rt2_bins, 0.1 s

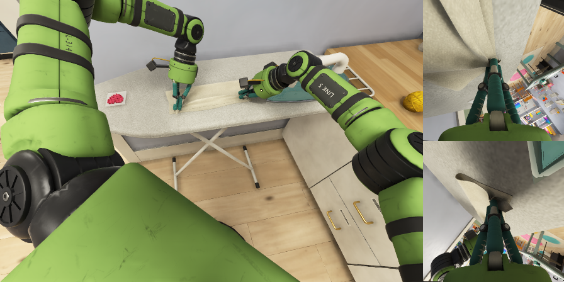R 568 218 900, 6 66 -75, -7 -75 -66, 4. L 390 376 899, -47 -2 -88, -42 -88 24, 4. Camera 108 39 1331, 45 31 -84, 56 -83 0

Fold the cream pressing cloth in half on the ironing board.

0 128 128 127 127 128 127 255 128 129 127 128 128 128 255
